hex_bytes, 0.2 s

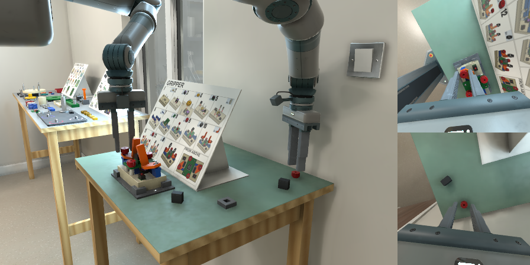R 288 324 863, 0 100 0, -20 0 98, 40. L -221 274 876, 0 100 0, 94 0 34, 29. Base. Camera 367, 0 25 97, 100 0 0

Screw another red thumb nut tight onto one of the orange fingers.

800800800800800800AFE7FB7EE81580080557BB3A800800800
